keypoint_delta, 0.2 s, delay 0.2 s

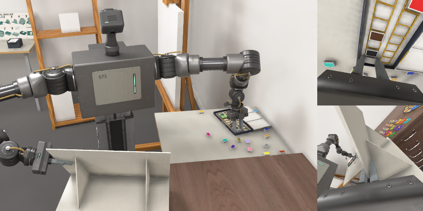R -333 733 825, 96 27 11, -4 50 -86, 3. L 459 972 1372, 14 98 -16, 94 -8 34, 29. Base. Camera 1798, 0 51 86, 100 0 0

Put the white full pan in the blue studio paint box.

R500500501501500495501495503 L507503494496505520468501509 B500500500
